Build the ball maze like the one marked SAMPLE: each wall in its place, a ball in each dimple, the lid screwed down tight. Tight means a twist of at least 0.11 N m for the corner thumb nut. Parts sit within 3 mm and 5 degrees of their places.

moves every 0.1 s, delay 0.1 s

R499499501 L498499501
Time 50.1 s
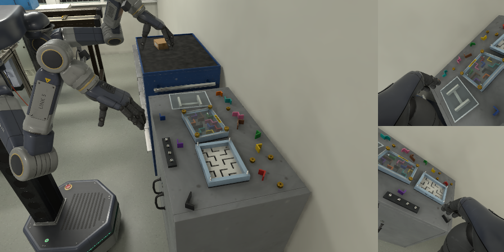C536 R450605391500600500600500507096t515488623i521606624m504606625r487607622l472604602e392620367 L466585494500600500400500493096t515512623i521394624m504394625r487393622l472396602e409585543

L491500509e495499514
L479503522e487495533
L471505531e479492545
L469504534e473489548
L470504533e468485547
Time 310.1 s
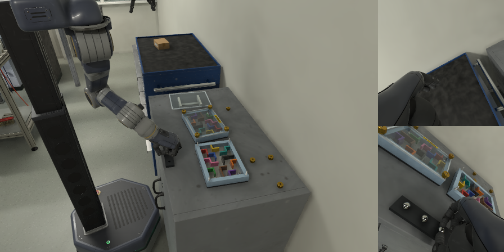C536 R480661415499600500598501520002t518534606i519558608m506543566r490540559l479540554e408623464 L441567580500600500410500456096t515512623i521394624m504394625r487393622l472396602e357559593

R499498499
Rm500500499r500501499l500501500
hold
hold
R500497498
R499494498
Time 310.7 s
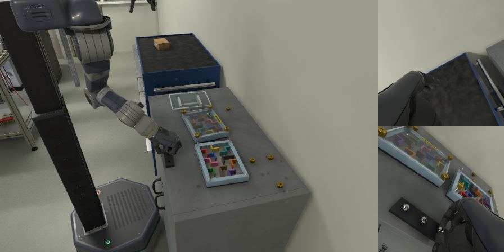C536 R480659415499600500598501520002t518534606i519558608m506544565r490542557l478541552e408623463 L441567580500600500410500456096t515512623i521394624m504394625r487393622l472396602e357559593

R499491499
R500489499
R503485497500501500500
R505482494500502500500
R512483488500503500500
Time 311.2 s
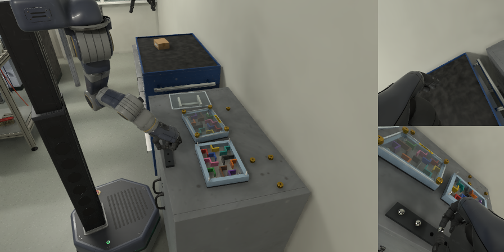C536 R481653415499600500598501519002t518534606i519558608m506544565r490542557l478541552e409625461 L441567580500600500410500456096t515512623i521394624m504394625r487393622l472396602e357559593

R519486483500504500500
R523492480501506500500
R525498479501506499500
R526500479500506499500
R526499478500507500500
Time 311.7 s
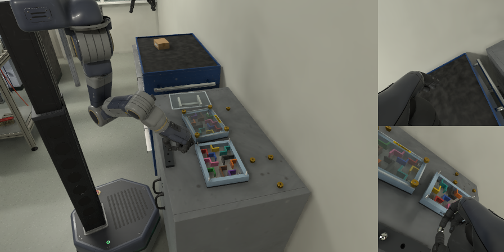C536 R494648404500600501600500508002t518534606i519558608m506544565r490542557l478541552e418633442 L441567580500600500410500456096t515512623i521394624m504394625r487393622l472396602e357559593

R527499478500507500500
R527501477499506499500
R527501476499506499500
R526500476500507499500
R526499477500507499500
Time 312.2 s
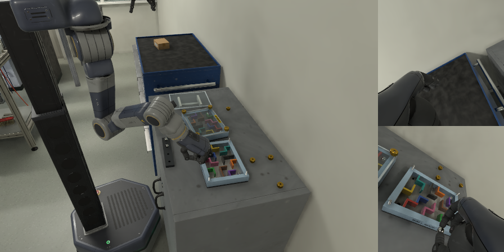C536 R509648392500600500600500496002t518534606i519558608m506544565r490542557l478541552e427635425 L441567580500600500410500456096t515512623i521394624m504394625r487393622l472396602e357559593

R525501478500506499500
R520506481500505499500
R514510486499504499500
R507512492
R501511497500501500500
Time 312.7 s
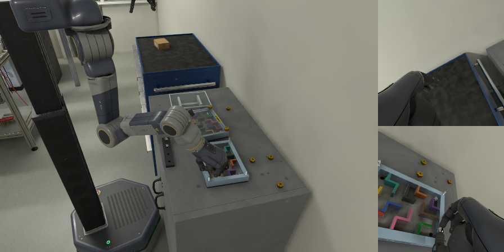C536 R519652383500600500599500488002t518534606i519558608m506544565r490542557l478541552e433634418 L441567580500600500410500456096t515512623i521394624m504394625r487393622l472396602e357559593

hold
R498501500
hold
hold
R499502499
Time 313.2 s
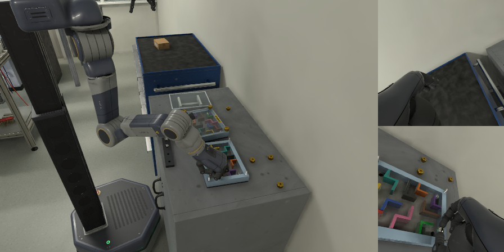C536 R519654383500600500599500487002t518534606i519558608m506544565r490542557l478541552e432635418 L441567580500600500410500456096t515512623i521394624m504394625r487393622l472396602e357559593

R498504499
R498504500
R498504500
hold
hold
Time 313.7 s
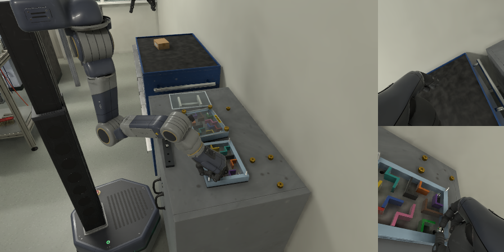C536 R518656384500600500599500487002t518534606i519558608m506544565r490542557l478541552e431635420 L441567580500600500410500456096t515512623i521394624m504394625r487393622l472396602e357559593

hold
R499501499
Rt500502499i500497498
Rt500501500i500499500
Rt500499500i500501500
R500500500
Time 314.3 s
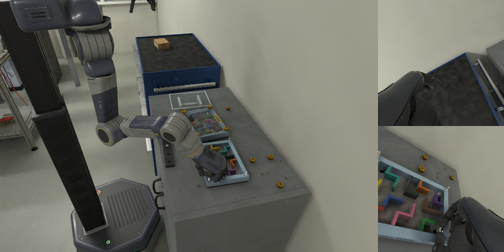C536 R518656383500600500599500487002t518534606i518558608m506544565r490542557l478541552e431635420 L441567580500600500410500456096t515512623i521394624m504394625r487393622l472396602e357559593

hold
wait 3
R500499499
hold
Rt500498500i500501500
hold
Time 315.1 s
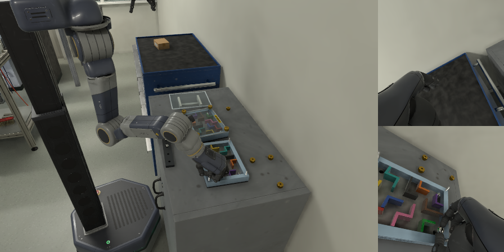C536 R519656383500600500599500487004t518533606i518559608m506544565r490542557l478541552e431635420 L441567580500600500410500456096t515512623i521394624m504394625r487393622l472396602e357559593

Ri500502500m500500501
Rt500501500m500499505r500498503l500499502
Rt500499500i500503500m500500506r500497504l501497503
Rt500499500i499502500m500500506r500499506l501498504
Rt500497500i499503499m500500505
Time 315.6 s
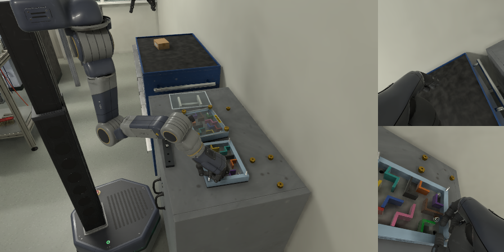C536 R519656383500600500599500487006t518531606i518562608m506543569r490540560l478540554e431635420 L441567580500600500410500456096t515512623i521394624m504394625r487393622l472396602e357559593

Rr500501503l500500502
Ri500502500r500500502l500500502
Rr500500502
Rl500500502
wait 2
R499496499
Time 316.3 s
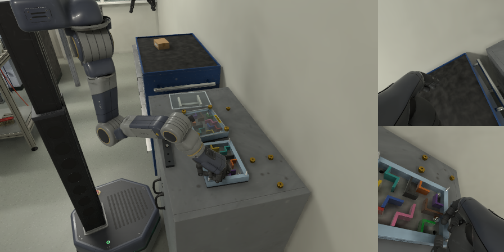C536 R519656383500600500599500487011t518528606i518565608m506543574r490540566l479539559e431635420 L441567580500600500410500456096t515512623i521394624m504394625r487393622l472396602e357559593

R499492499
R499487499
R498484501
R490485509500498500500
R481488518500495500500
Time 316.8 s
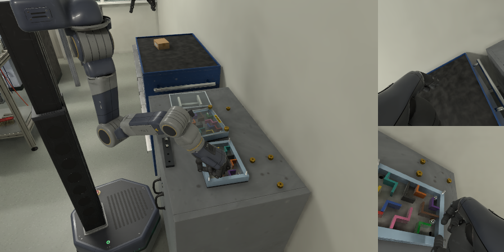C536 R517649385500600500599500488011t518528606i518565608m506543574r490540566l479539559e432635419 L441567580500600500410500456096t515512623i521394624m504394625r487393622l472396602e357559593

R473494526500494500500
R469498530500493500500
R469499531500493500500
R470499530501493500500
R470500530501493501500
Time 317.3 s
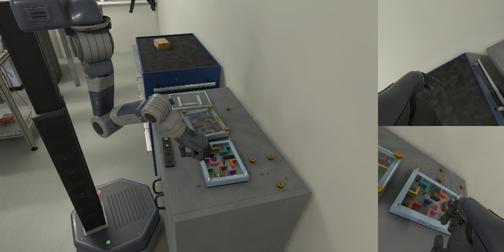C536 R501648401501600500600499501011t518528606i518565608m506543574r490540566l479539559e420635436 L441567580500600500410500456096t515512623i521394624m504394625r487393622l472396602e357559593

R470501530500493501500
R469501530500493500500e475486541
R468501531501493500500e474481542
R469502531501493500500e472477540
R471504529500493501500e470473536
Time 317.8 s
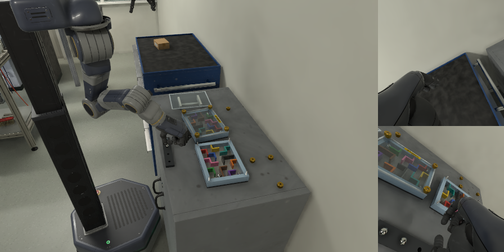C536 R486648417501600500599499513011t518528606i518565608m506543574r490540566l479539559e409628454 L441567580500600500410500456096t515512623i521394624m504394625r487393622l472396602e357559593

R477511521500494501500
R485519512
R493520505
R498516500500499500500
R500509499
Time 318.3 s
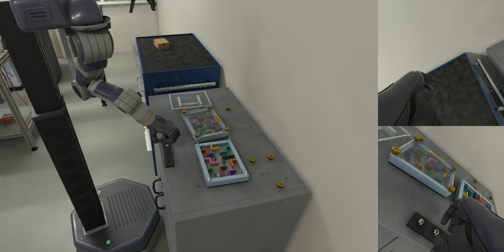C536 R477655426500600500598500520011t518528606i518565608m506543574r490540566l479539559e397616467 L441567580500600500410500456096t515512623i521394624m504394625r487393622l472396602e358559593

R500503499
hold
hold
R500503498
R500507498
R500508498501500500500
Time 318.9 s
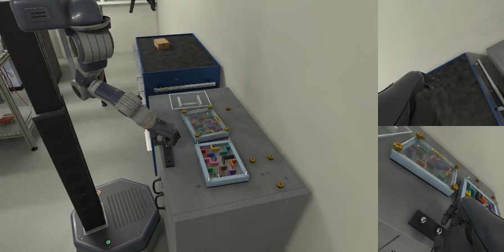C536 R478658426500600500598500520011t518528606i518565608m506543574r490540566l479539559e396616467 L441567580500600500410500456096t515512623i521394624m504394625r487393622l472396602e357559593

R500507498e503500502
R500505498
hold
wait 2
R500500498
R500501497500501500500t500504500i500496500
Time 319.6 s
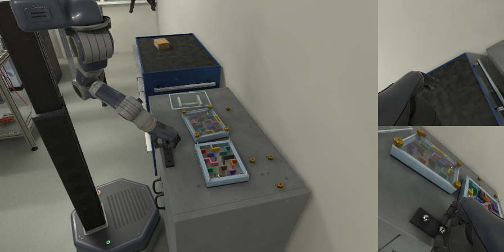C536 R478661425500600500598500520011t518528606i518565608m506543574r490540566l479539559e397616468 L441567580500600500410500456096t515512623i521394624m504394625r487393622l472396602e357559593

R500502498t500505500i501495500
Ri501495500
Ri501495500
Rt500501500i500495500
Rt500498500i499500500
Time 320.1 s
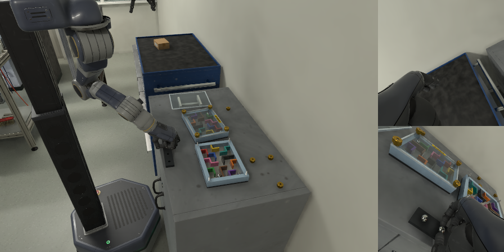C536 R478661425500600500598500519003t518533606i519560608m506543574r490540566l479539559e397616468 L441567580500600500410500456096t515512623i521394624m504394625r487393622l472396602e357559593

Rt500500499i500499499m500500499r500500499l500500499
Rt500502498i500498498m500500497r500500497l501500497
hold
Rt500503499i500496499m500500497r500500497l501500497
Rm500500497r500500497l500500497
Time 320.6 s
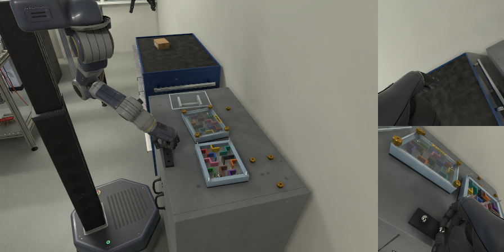C536 R478661425500600500598500519002t518533605i518558607m506543571r491540563l479539557e397616468 L441567580500600500410500456096t515512623i521394624m504394625r487393622l472396602e357559593

Rm500500497
Ri501496498m500500497r500500497l500501498
Rt500502499m500500497
R500497498
R500494498m500501498r499501499l500501499
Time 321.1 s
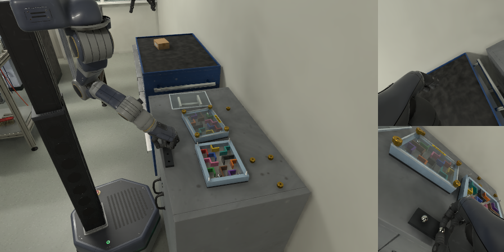C536 R478661425500600500598500519002t518534606i519558607m507544566r491540559l479540553e397616468 L441567580500600500410500456096t515512623i521394624m504394625r487393622l472396602e357559593

hold
R499499499
Rr500501499l500501499
hold
R500499499
R500497499
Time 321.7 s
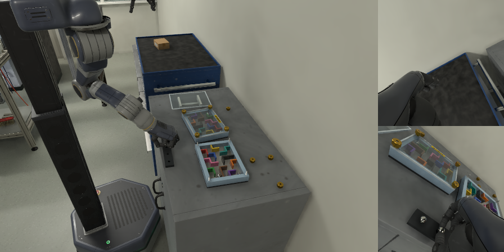C536 R478660425500600500598500519002t518534606i519558607m507545565r490541558l478541552e397616468 L441567580500600500410500456096t515512623i521394624m504394625r487393622l472396602e357559593

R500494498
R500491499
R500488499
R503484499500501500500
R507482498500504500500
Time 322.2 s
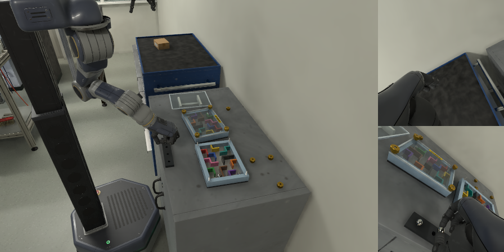C536 R479654425500600500598500519002t518534606i519558607m507545565r490542558l478542552e398617466 L441567580500600500410500456096t515512623i521394624m504394625r487393622l472396602e357559593

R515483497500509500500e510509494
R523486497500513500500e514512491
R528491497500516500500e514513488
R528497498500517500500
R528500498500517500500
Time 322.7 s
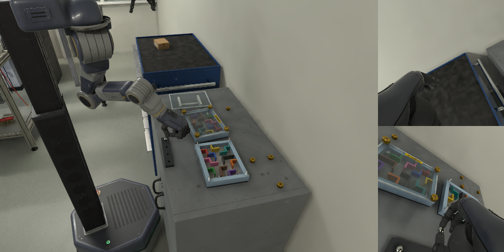C536 R489648425500600500600500497002t518534606i519558607m507545565r490542558l478542552e403622462 L441567580500600500410500456096t515512623i521394624m504394625r487393622l472396602e357559593

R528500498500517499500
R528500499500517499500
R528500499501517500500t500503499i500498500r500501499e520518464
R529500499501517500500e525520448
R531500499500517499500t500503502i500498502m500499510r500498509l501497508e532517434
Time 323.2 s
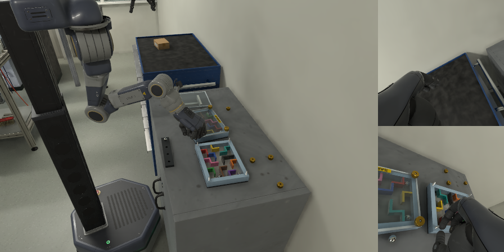C536 R505648424499600500594501466000t518536605i519554606m507545565r490542557l478542552e412630449 L441567580500600500410500456096t515512623i521394624m504394625r487393622l472396602e357559593

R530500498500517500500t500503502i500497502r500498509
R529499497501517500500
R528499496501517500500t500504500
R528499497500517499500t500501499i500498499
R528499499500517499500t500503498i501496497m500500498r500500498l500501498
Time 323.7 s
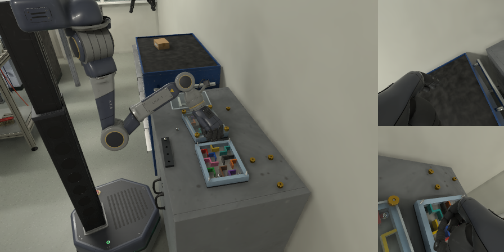C536 R523648423499600499576500435000t518540607i519552609m507543574r490540566l479539560e440632409 L441567580500600500410500456096t515512623i521394624m504394625r487393622l472396602e357559593

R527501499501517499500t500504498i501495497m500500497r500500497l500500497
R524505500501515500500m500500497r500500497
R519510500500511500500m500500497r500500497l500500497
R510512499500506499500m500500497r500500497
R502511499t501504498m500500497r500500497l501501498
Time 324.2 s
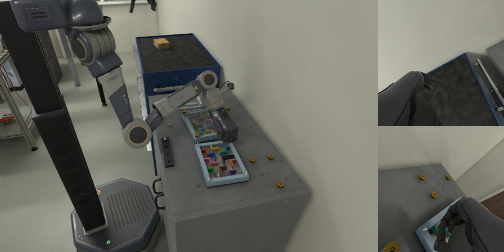C536 R535652423500600500559500419000t517540606i519551608m507544570r490540561l479539556e455627407 L442567580500600500410500456096t515512623i521394624m504394625r487393622l472396602e357559593

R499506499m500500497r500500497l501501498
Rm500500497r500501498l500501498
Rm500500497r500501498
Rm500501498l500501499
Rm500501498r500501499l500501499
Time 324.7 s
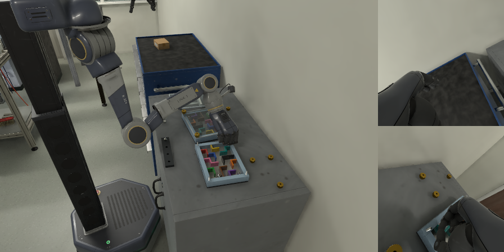C536 R535654423500600500559500419000t517540606i519551608m507544565r490541558l479540553e454627407 L441567580500600500410500456096t515512623i521394624m504394625r487393622l472396602e357559593

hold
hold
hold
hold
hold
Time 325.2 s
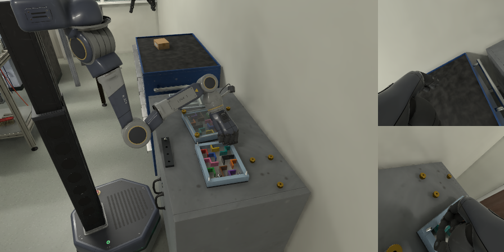C536 R535654423500600500559500419000t517540606i519551608m507545564r490542558l479541552e454628407 L441567580500600500410500456096t515512623i521394624m504394625r487393622l472396602e357559593

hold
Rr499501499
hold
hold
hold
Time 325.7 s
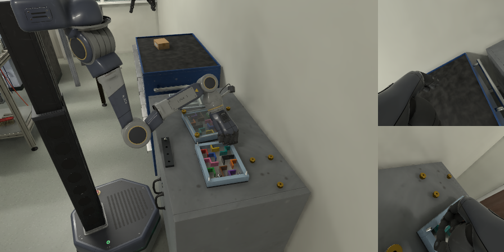C536 R535654423500600500559500419000t517540606i519551608m507545564r490543557l479541552e454628407 L441567580500600500410500456096t515512623i521394624m504394625r487393622l472396602e357559593

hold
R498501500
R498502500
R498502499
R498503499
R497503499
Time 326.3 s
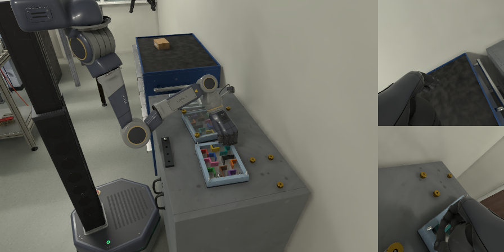C536 R534655423500600500559500419000t517540606i519551608m507545564r490543557l479541552e453628408 L441567580500600500410500456096t515512623i521394624m504394625r487393622l472396602e357559593

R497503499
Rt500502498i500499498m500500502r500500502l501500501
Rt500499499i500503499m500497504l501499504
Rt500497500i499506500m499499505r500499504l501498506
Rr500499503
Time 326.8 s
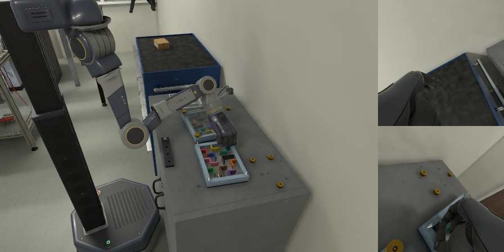C536 R534656423500600500559500419000t517540606i519553607m507543567r490542559l479540555e452628408 L441567580500600500410500456096t515512623i521394624m504394625r487393622l472396602e357559593

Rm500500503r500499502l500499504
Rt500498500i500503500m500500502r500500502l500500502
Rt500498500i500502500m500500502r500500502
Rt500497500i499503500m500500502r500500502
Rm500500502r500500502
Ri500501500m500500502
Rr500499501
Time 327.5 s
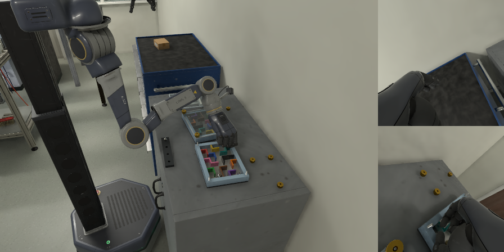C536 R534656423500600500559500419002t517534606i518560608m506543573r490541565l479539559e452628408 L441567580500600500410500456096t515512623i521394624m504394625r487393622l472396602e357559593

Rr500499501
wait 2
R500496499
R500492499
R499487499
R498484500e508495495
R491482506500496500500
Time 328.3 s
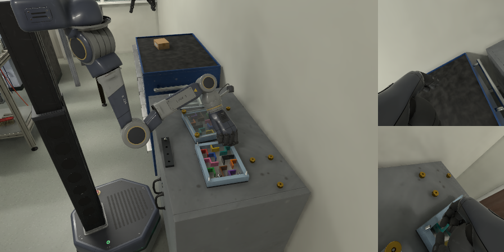C536 R534652424500600500559500419002t517534606i518560608m506543574r490540566l479539559e455627407 L441567580500600500410500456096t515512623i521394624m504394625r487393622l472396602e357559593

R483483512500492500500
R487489509500494500500e493506508
R495496503e495506514
Re495506517
R500500499e495505517
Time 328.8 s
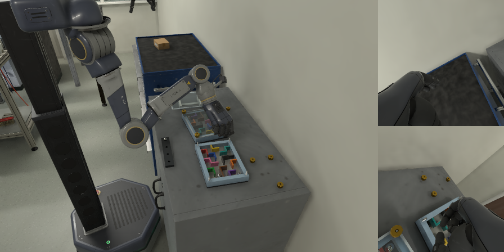C536 R529646427500600500565500424002t517534606i518560608m506543574r490540566l479539559e452629410 L441567580500600500410500456096t515512623i521394624m504394625r487393622l472396602e357559593

Re495505516
Re495504515
R491499505500496500500t500494501i499506500
R476498516500489500500
R466497524500485500500t500495500i499504500
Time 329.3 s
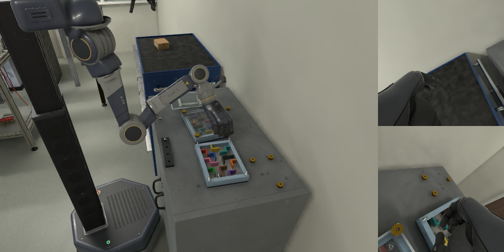C536 R527646429500600500569500427007t517531607i518563608m506543574r490540566l479539559e444633419 L442567580500600500410500456096t515512623i521394624m504394625r487393622l472396602e357559593

R463498527500483500500
R464500527500482500500
R464501525501483500500
R464501525501483501500
R464500525500483501500
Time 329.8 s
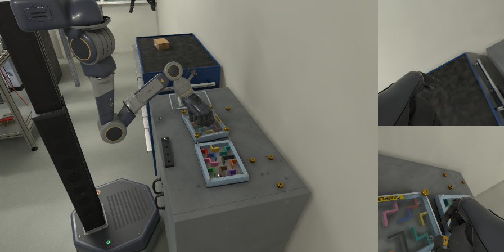C536 R509645443500600500587500450011t517528606i517565608m506543574r490540566l479539559e426635425 L441567580500600500410500456096t515512623i521394624m504394625r487393622l472396602e357559593

R465499525500483500500
R465500526500483500500
R464501526500483500500
R463500526501483500500
R464500525501483501500
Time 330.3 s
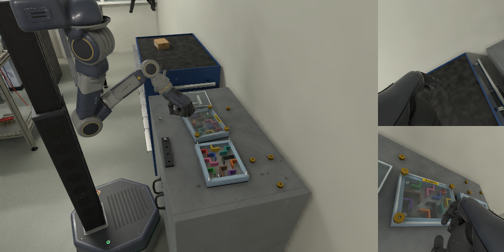C536 R489645458500600499598500481011t517528606i517565608m506543574r490540566l479539559e403631429 L441567580500600500410500456096t515512623i521394624m504394625r487393622l472396602e357559593

R465501525500483501500
R467505524500484500500
R469512522501485500500
R475519517501488500500
R484523510500492500500
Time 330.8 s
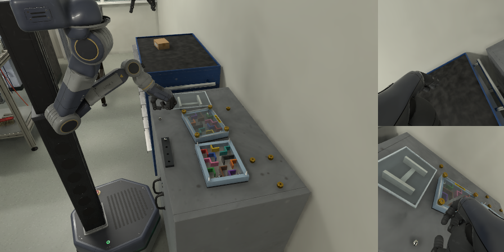C536 R469649473500600500599500515011t517528606i517565608m506543574r490540566l479539559e385622421 L441567580500600500410500456096t515512623i521394624m504394625r487393622l472396602e358559593

R492523504500496500500
R498520500
R500514498
R500506498
hold
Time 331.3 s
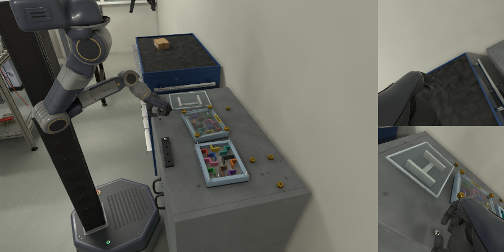C536 R467659475500600499598501520011t517528606i517565608m506543574r490540566l479539559e382619419 L441567580500600500410500456096t515512623i521394624m504394625r487393622l472396602e358559593

hold
R499502498
R499505498
R499506498
R499506498
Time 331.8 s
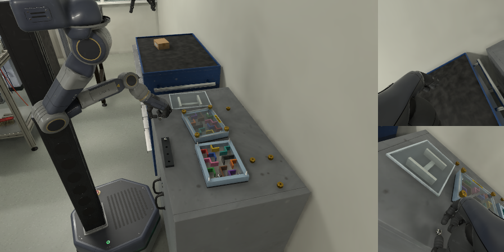C536 R466660474500600500598500520011t517528606i517565608m506543574r490540566l479539559e382619418 L441567580500600500410500456096t515512623i521394624m504394625r487393622l472396602e357559593

R499506498501500500500
R499505499
R499503499
hold
hold
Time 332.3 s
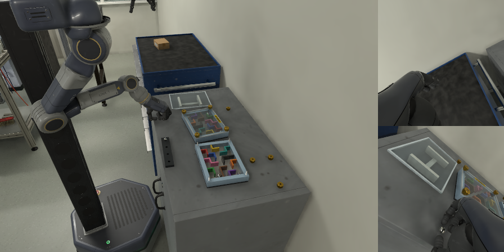C536 R466663474500600500598500520011t517528606i517565608m506543574r490540566l479539559e381618418 L441567580500600500410500456096t515512623i521394624m504394625r487393622l472396602e357559593

R500501497
hold
hold
R500500498
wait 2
Rt500504500i500496500
Rt501504499i501496499
Rt500503500i500497500
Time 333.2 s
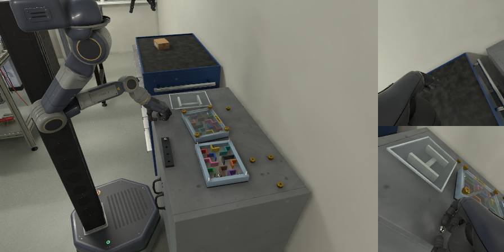C536 R466663474500600500598500520008t517530606i518564608m506543574r490540566l479539559e381618418 L441567580500600500410500456096t515512623i521394624m504394625r487393622l472396602e357559593

Rt501503498i501496498r500500499
Rt501509496i502491495m500500497r500500497l500500497
Rt500499500i500499500m500500501r500500501l500499500
Rt499500500i500498500m500500499r500500499l500500499
Rm500500497r500500497l500500497
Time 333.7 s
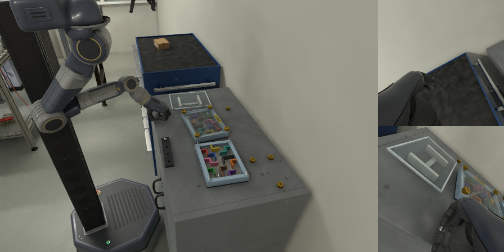C536 R466663474500600500598500520003t518533605i519559606m506543573r490540565l479539558e381618418 L441567580500600500410500456096t515512623i521394624m504394625r487393622l472396602e357559593

Rt500503499m500500497r500500497l501500497
Rt501504498i501496498m500500497r500500497l501501498
Rt501503499m500500497r500500497l501501498
Rt501504499i501495499m500500497
Ri500496499m500500497r500501497l500500498
